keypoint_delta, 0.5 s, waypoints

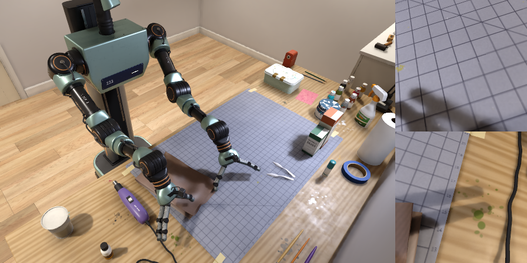R -31 863 435, 39 80 -46, -48 -25 -84, 126, tips 0 -103 126, 12 102 128, -12 101 129. L 206 901 632, 40 73 -56, -89 16 -44, 126, tips 0 102 126, 12 -102 129, -12 -102 129. Camera 916, 3 70 72, 100 -4 0

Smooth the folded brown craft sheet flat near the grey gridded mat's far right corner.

R500503500t500501500i500499500m500501499 L500502500500501500500500500t500501500i500500500m500499499
